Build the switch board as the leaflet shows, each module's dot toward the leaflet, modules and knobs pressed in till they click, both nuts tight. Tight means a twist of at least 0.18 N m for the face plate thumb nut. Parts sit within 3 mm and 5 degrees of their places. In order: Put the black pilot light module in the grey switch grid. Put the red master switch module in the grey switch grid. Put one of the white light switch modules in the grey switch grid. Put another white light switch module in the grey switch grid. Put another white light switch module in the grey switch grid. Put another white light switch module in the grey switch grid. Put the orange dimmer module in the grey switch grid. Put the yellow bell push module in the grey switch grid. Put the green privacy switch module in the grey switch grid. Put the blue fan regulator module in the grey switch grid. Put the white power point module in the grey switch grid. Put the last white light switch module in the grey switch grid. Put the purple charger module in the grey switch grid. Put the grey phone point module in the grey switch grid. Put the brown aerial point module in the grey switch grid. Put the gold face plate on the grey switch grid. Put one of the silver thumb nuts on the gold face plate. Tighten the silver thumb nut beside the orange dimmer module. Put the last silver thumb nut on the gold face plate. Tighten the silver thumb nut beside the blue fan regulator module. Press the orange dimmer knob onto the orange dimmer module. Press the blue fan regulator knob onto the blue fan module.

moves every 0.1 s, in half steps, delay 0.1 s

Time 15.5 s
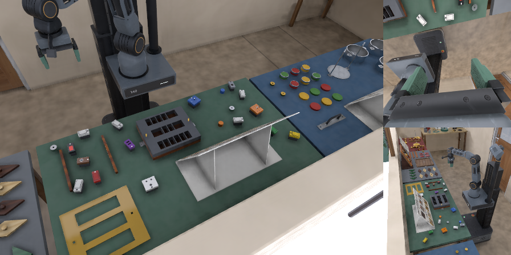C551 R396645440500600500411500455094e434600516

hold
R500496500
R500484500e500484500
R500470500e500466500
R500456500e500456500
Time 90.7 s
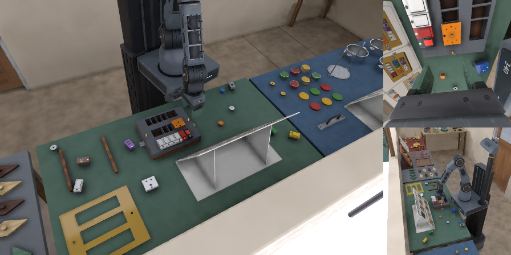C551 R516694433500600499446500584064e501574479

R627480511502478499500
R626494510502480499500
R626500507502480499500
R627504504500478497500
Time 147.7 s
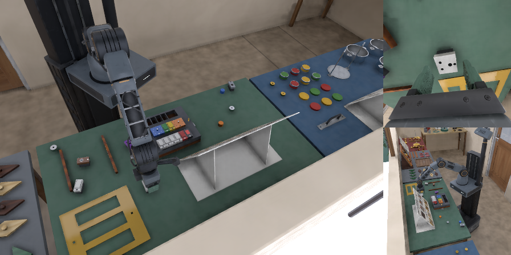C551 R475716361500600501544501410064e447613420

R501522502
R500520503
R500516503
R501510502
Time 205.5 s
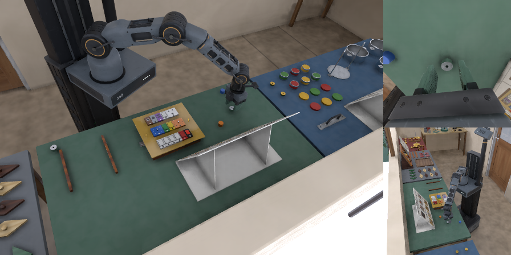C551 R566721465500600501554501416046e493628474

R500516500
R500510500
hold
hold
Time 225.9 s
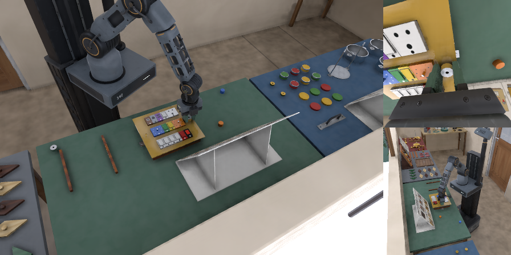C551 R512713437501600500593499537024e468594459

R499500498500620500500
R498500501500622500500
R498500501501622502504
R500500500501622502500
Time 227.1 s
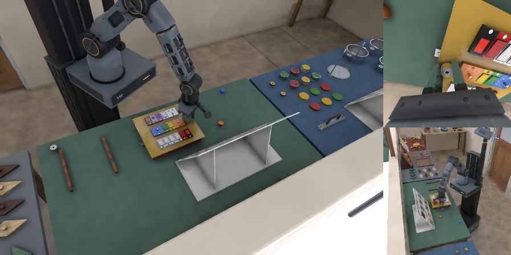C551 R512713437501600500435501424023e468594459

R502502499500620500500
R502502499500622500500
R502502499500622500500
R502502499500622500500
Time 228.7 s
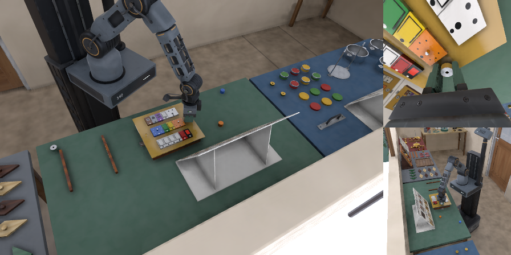C551 R512713437501600500501500600023e468594459

R500500500500486500500
R500500500500470500500
R500500500500448500500
R500500500500418500500
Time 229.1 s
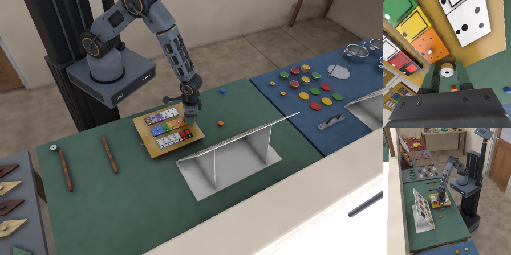C551 R512713437501600500484500599036e468594459

R500500500500394500500
R500500500500382500500
R499500498500380500500
R499500498500380500500
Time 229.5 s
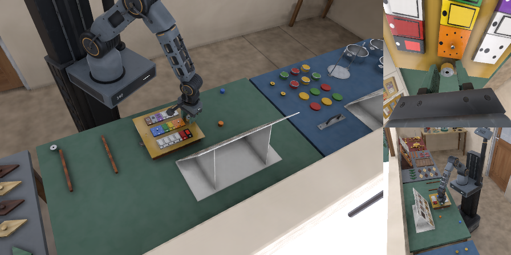C551 R512713437501600500419500559036e468594459

R500500500500380500500
R500500500499380498500
R500498500499380498500
R499498498500380500500
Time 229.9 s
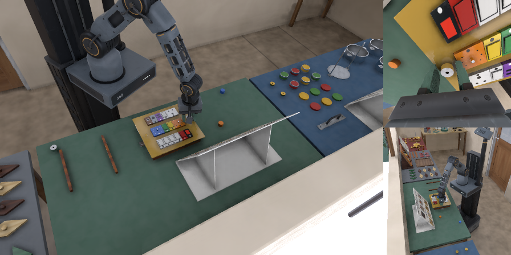C551 R512713437501600501403501474036e468594459

R500500500500380500500
R500500500499380498500
R500500500499380498500
R500498500498380501500
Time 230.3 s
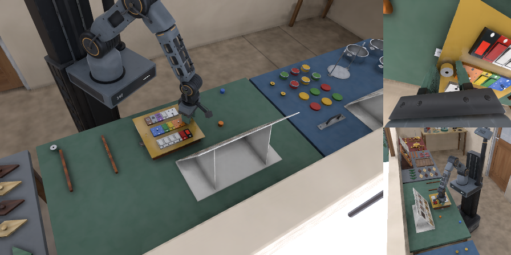C551 R512713437501600501459501409036e468594459

R500500500498380501500
R500500500499380498500
R500500500500380500500
R500500500500380500500
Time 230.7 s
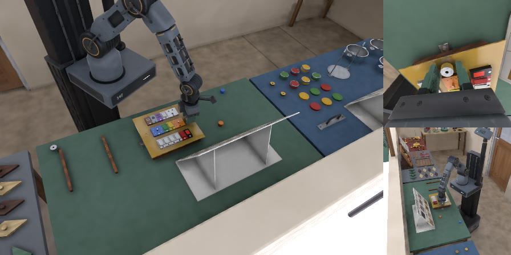C551 R512713437501600500545500411036e468594459

R500500500500380500500
R500500500499380498500
R500500500499380498500
R500500500500380500500
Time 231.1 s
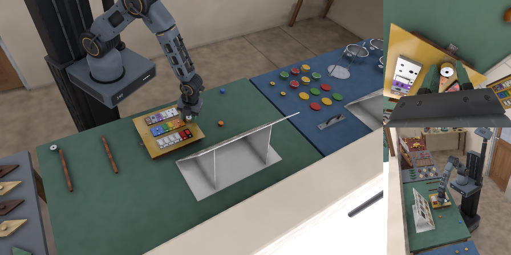C551 R512713437500600500598500478036e468594459

R500500500500384500500
R500500500499404498500
R500500500499432498500
R500498500500464500500
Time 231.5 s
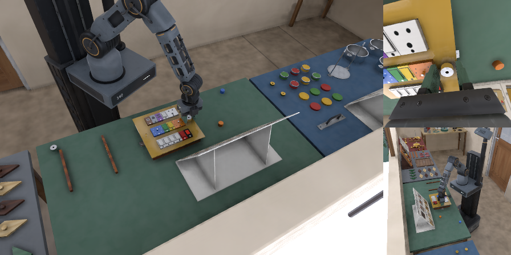C551 R512713437501600500585499552036e468594459

R500500500500486500500
R500500500500498500500
hold
R500500500500502500484
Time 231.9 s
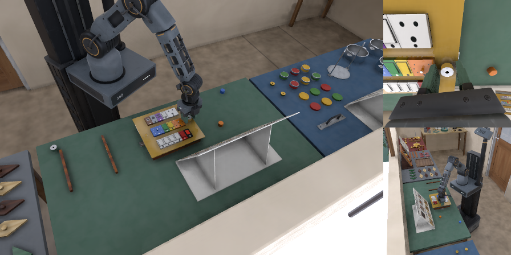C551 R512713437500600500579500561036e468594459

hold
R500500500500500500500
hold
hold
R500500500500500500493
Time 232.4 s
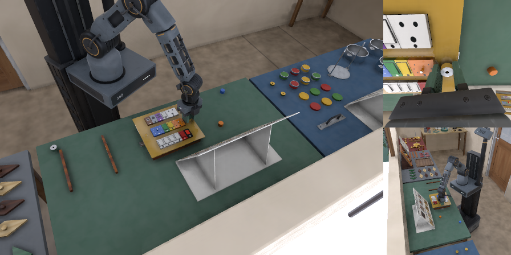C551 R512713437500600500580500561025e468594459

R500500500500504500500
R500500500500524500500
R500500500500552500500
R500500500500584500500
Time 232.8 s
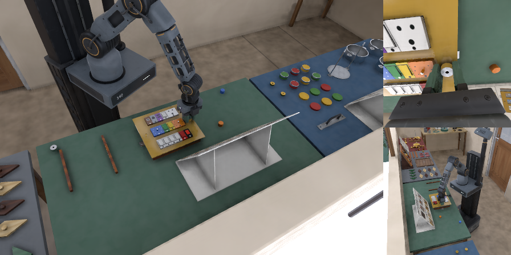C551 R512713437500600500586500550024e468594459

R500500500500608500500
R500500500501618502500
R500500500501620502500
R500500500500620500500
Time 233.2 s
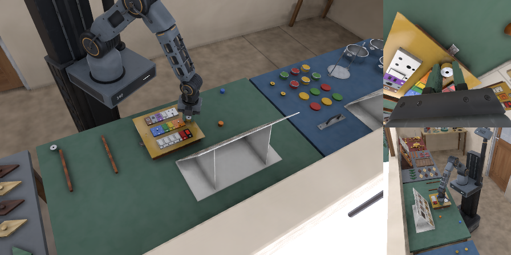C551 R512713437500600500597500474024e468594459

R500500500500622500500
R500500500502622499500
R500500500502622499500
R500500500501622502500
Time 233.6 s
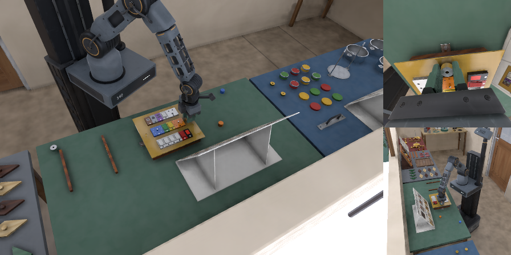C551 R512713437501600500540500408024e468594459

R500502500501620502500
R500500500503620500500
R500500500502622499500
R500500500500622500500
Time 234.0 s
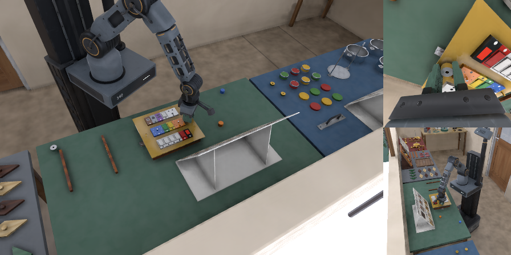C551 R512713437500600501454501411024e468594459

R500500500500622500500
R500500500500622500500
R500500500502620499500
R500500500502620499500
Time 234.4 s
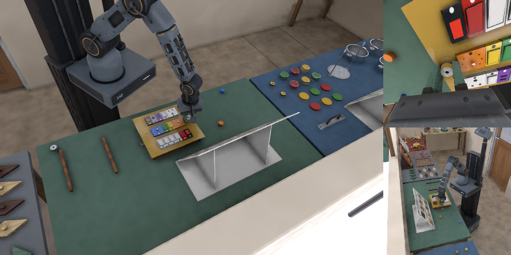C551 R512713437501600500402501481024e468594459

R500500500500622500500
R500500500501622502500
R500500500501620502500
R500500500500620500500
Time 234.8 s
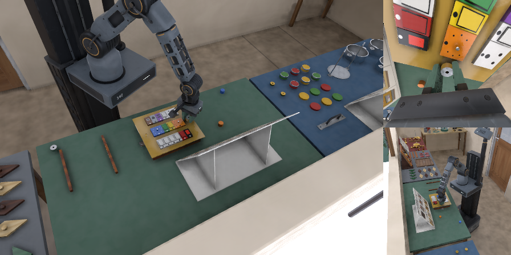C551 R512713437501600500424500565024e468594459

R500500500500618500500
R500500500500598500500
R499500498500570500500
R500500497500538500500
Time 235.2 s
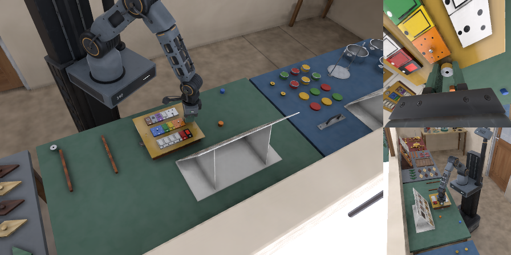C551 R512713437500600500490500600024e468594459

hold
hold
hold
R500500500500498500515
R500500500500496500512
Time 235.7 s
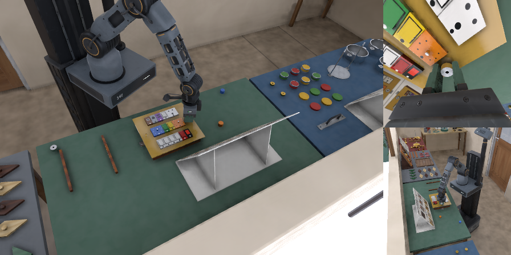C551 R512713437500600500501500600024e468594459

R500500500500492500500
R500500500500486500500
R500500500500470500500
R500500500500448500500
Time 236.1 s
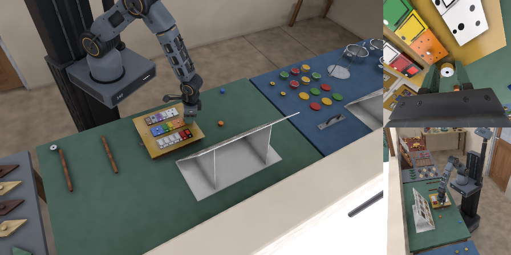C551 R512713437500600500493500600036e468594459

R498500501500416500500
R498500501499392498500
R500500500499382498500
R500498500500382500500
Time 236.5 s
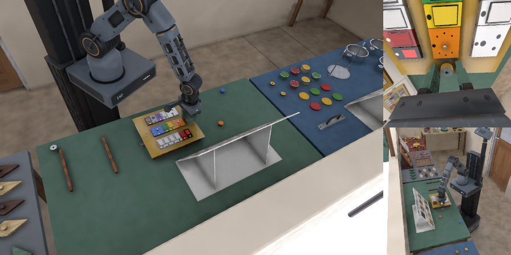C551 R512713437501600500434501575036e468594459

R500498500500380500500
R499498498500380500500
R499500498500380500500
R500500500500380500500
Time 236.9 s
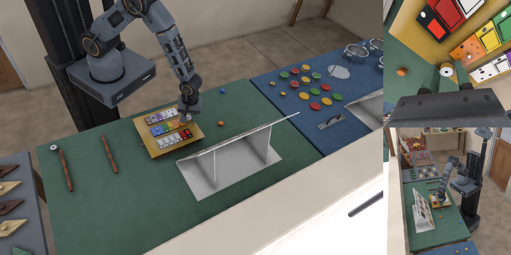C551 R511713437501600500400501496036e468594459

R500500500500380500500
R500500500500380500500
R500500500499380498500
R500500500499380498500
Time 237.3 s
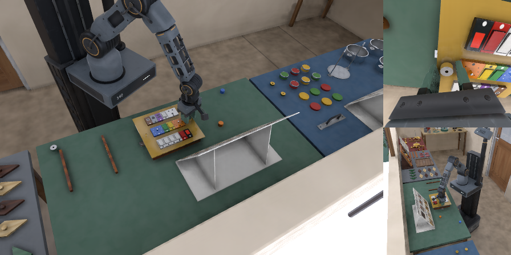C551 R512713437500600501440501420036e468594459

R500498500498380501500
R500500500498380501500
R500500500500380500500
R500500500500380500500
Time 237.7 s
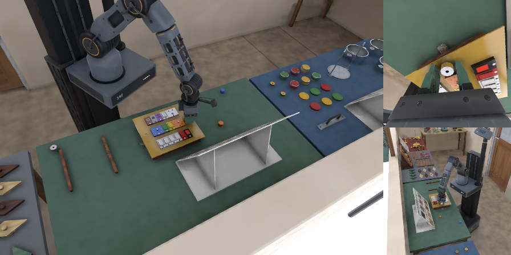C551 R512713437500600500524500403036e468594459

R500500500499380498500
R500500500499380498500
R499500498500380500500
R499500498500380500500
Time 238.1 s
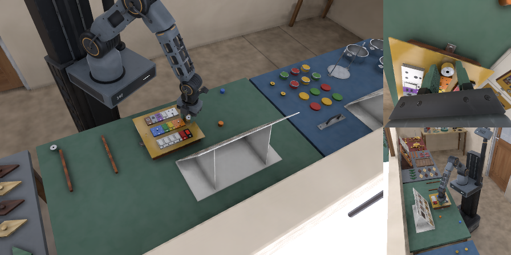C551 R512713437500600500591500458036e468594459

R500500500500380500500
R500500500499384498500
R501500502499406498500
R500500500500432500500
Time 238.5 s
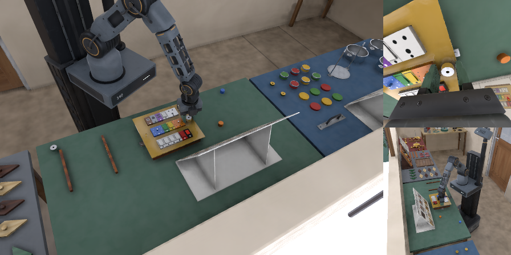C551 R511713437501600500591499540036e468594459

R500500500500462500500
hold
hold
hold
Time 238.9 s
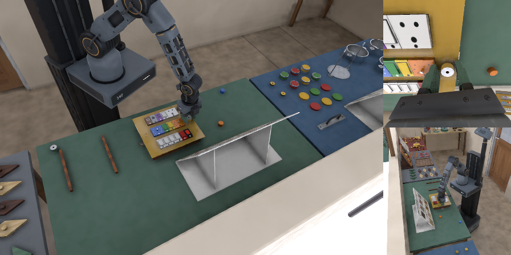C551 R512713437501600500579499561036e468594459

R500500500500500500482
hold
hold
hold
hold
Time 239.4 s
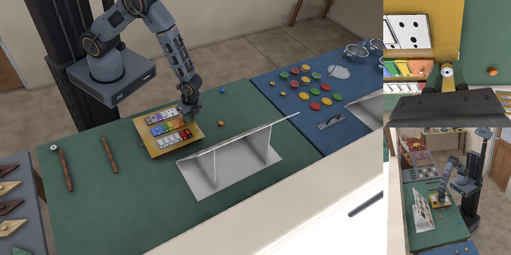C551 R512713437501600500579499561025e468594459

hold
R500500500500514500500
R500500500500536500490
R500500500500566500500
R500498500501594502500
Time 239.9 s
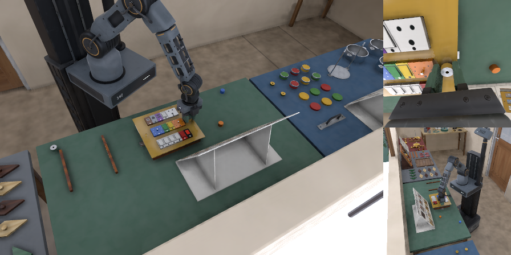C551 R512713437501600500586499551024e468594459

R500498500501610502500
R499498498501616502500
R499498498501618502500
R499498498501618502500
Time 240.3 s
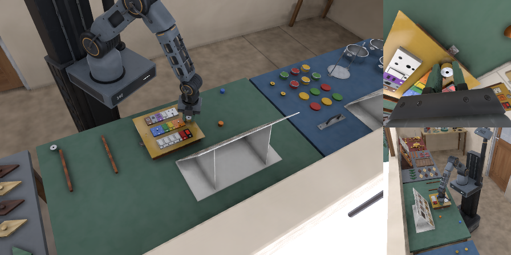C551 R512713437501600500597500477024e468594459

R497500500501618502500
R498500501501616502500
R498500501501616502500
R498500501501618502500
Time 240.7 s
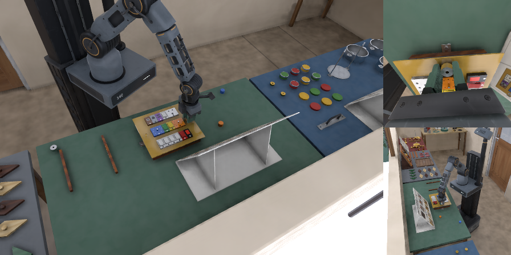C551 R512713437501600500546500411024e468594459

R498500501503618500500
R498498501503618500500
R498500501503618500500
R498500501503618500500
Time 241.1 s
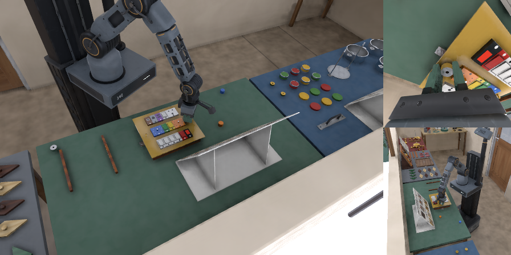C551 R512713437500600500461500408024e468594459

R498500501502610499500
R498500501500596500500
R498500501500580500500
R498500501502566499500
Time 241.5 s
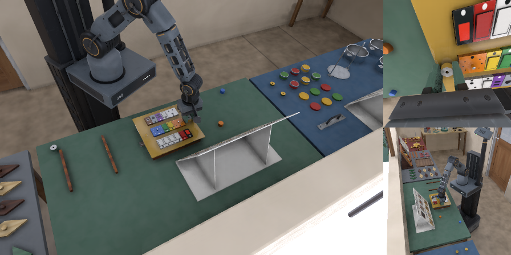C551 R512713437501600500407501463024e468594459

R498500501502558499500
R500500500500554500500
R500500500500554500500
R500500503500554500500
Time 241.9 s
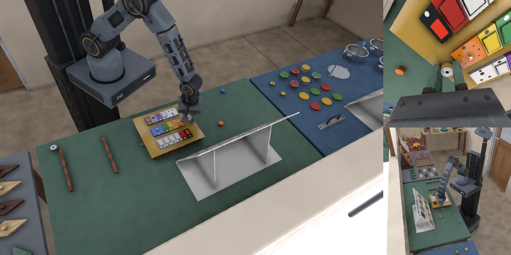C551 R512713437501600500400501508024e468594459

R501500502500556500500
R501500502502556499500
R501500502502548499500
R500500500500484500500
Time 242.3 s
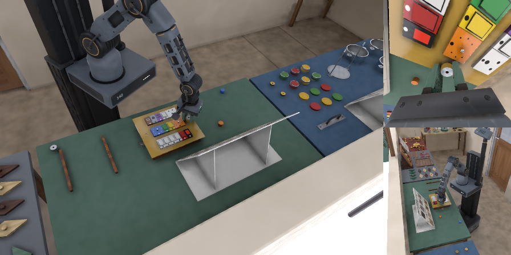C551 R512713437501600500411501546024e468594459

hold
hold
hold
hold
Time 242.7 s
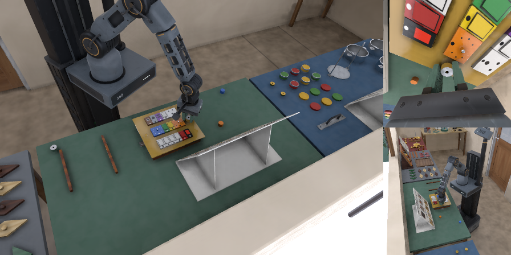C551 R512713437501600500408501539024e468594459

R500500500500502500522
hold
R500500500500504500500
hold
R500498500
R498496501
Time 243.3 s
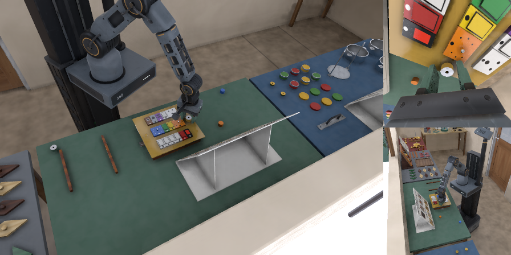C551 R512713437501600500409501541044e468594459

R497484500500498500500
R493472498500496500500
R474452492500490500500
R451438487500482500500
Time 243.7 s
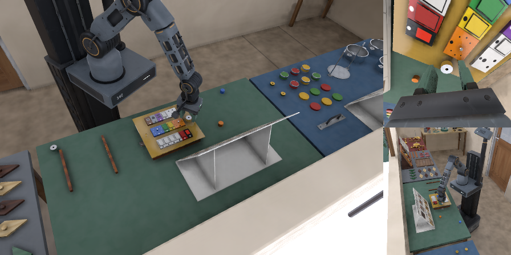C551 R511710436501600500408501539046e466592460

R423444479500472500500
R400462474500464500500
R386478469500458503500
R380488468500454503500
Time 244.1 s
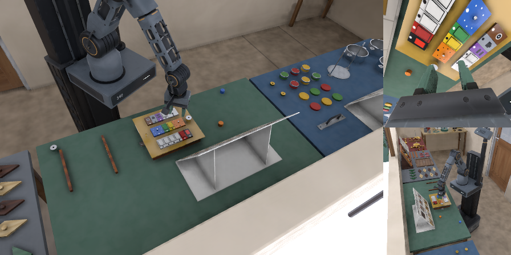C551 R496699432502600500402501521046e452582461

R376496469500452503500
R374498470500452500500
R376500472500452500500
R377502471500452503500
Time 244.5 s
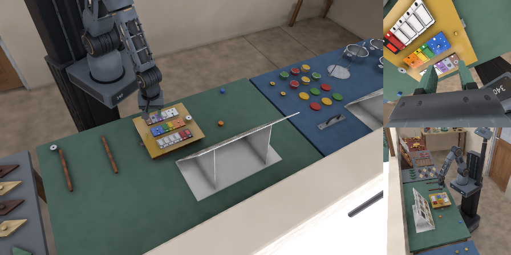C551 R470697426501600500401501487046e438577462

R377504471500452503500
R374504470500454503500
R373502469498454501500
R373500469498452501500
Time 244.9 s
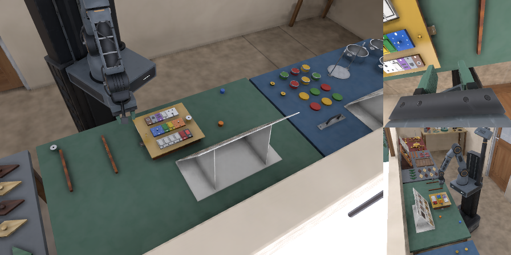C551 R444697420501600501411501454046e427575461

R374500470500452503500
R374500470500452503500
R373502469500452503500
R375504468500454503500
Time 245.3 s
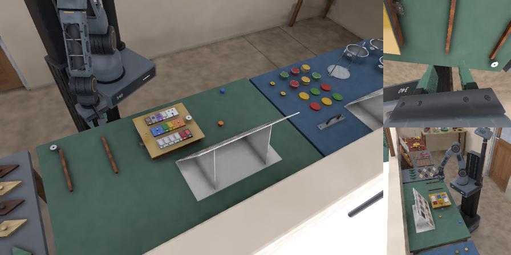C551 R417697413501600501433501426046e418575458

R376510466500454503500
R378516462500454503500
R388536465500458503500
R403554472500464503500
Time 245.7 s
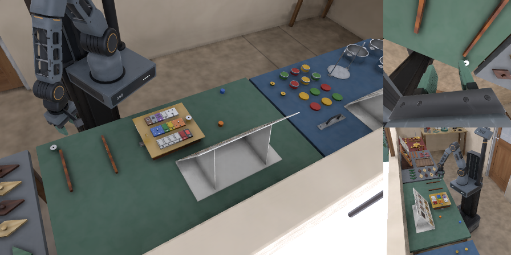C551 R391699406501600501461501408046e407579451

R426568480498472501500
R447570485498480501500
R470562492500488503500
R486548498
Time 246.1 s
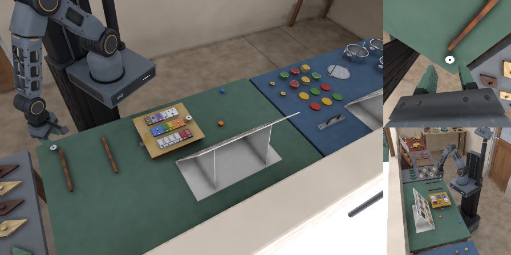C551 R375712402501600500482500402046e395589440

R497532500
R499518498
R500508500
hold
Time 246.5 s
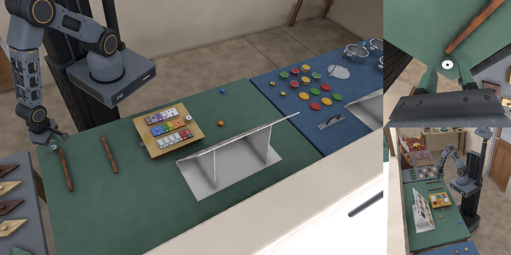C551 R373719401500600500484500401046e392594435

hold
hold
R499510498
R497518500
